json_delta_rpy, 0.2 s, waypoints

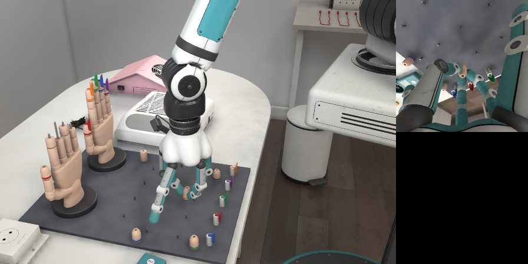R 356 337 67, 0 0 -100, -96 -29 0, 10, tips 0 -12 145, 107 -35 134, 9 11 146, -8 10 146, -107 -35 134. Camera -13 907 598, 44 -74 -50, -86 -51 -1

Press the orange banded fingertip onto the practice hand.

{"arm": {"position": {"x": 23.9, "y": 14.6, "z": 38.0}, "rotation": {"roll": -0.1, "pitch": 0.0, "yaw": -0.5}, "grip": 0.07, "thumb": {"thumb_x": 0.0, "thumb_y": 27.0, "thumb_z": -20.0}, "index": {"index_x": -6.0, "index_y": 2.0, "index_z": 5.0}, "middle": {"middle_x": -15.7, "middle_y": -20.8, "middle_z": -18.8}, "ring": {"ring_x": 16.6, "ring_y": -21.1, "ring_z": -18.9}, "little": {"little_x": 6.0, "little_y": 2.0, "little_z": 5.0}}}
